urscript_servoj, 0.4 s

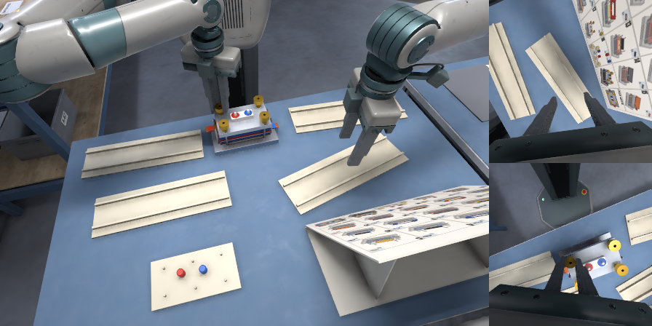R joints 94 11 -88 137 -86 89 143, 331 2 116, 0 0 -100, 30 95 0, 25. L joints 92 60 -86 123 -86 95 -26, 498 312 129, 0 0 -100, 100 2 0, 68. Torso joints 654. Base. Camera 861 98 603, -57 -4 -82, 0 100 -5
servoj([1.6376, 0.1994, -1.5381, 2.3902, -1.4968, 1.5575, 2.5009]) # right
rq_move(204) # right
servoj([1.6100, 1.0469, -1.4974, 2.1442, -1.4997, 1.6509, -0.4532]) # left
rq_move(120) # left
set_torso([0.654])
set_base([0.000, 0.000, 0.0000])

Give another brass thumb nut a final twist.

servoj([1.6382, 0.1995, -1.5380, 2.3897, -1.4946, 1.5577, 2.5092]) # right
rq_move(181) # right
set_base([0.000, 0.000, 0.0001])
